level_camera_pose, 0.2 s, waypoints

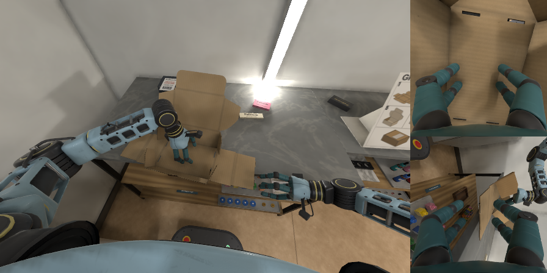R 214 525 176, -90 38 23, -36 -93 9, 50, tips 19 -33 131, 19 33 131, -19 33 131, -19 -33 131. L -70 516 310, 24 97 -3, -12 0 -99, 65, tips 18 41 131, 19 -41 131, -19 -39 131, -19 41 131. Base. Head 7 53. Camera 538, 0 80 61, 100 0 0
R553631294410538523464407509050t500500500i500500500m500500500r500500500 L483629327524597497488500401065t500500500i500500500m500500500r500500500 B500500500 E500500

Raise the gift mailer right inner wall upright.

R548633296410538523464407510050 L483630327524597497488500401065m500499501r500499501
